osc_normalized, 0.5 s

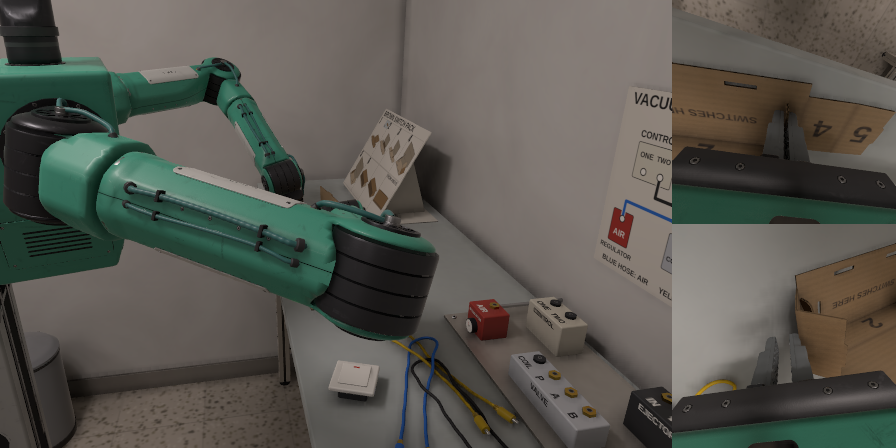R 509 -135 44, 22 36 -91, 8 92 38, 14. L 520 117 16, 21 -2 -98, 12 99 1, 3. Base. Camera 117 -922 541, 40 84 -36, 91 -42 1

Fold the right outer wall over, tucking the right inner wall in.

[0.026, 0.310, 0.110, -0.022, 0.015, 0.001, 0.53, 0.001, 0.004, -0.001, 0.000, 0.000, 0.000, 0.91, 0.000, 0.000, 0.000]
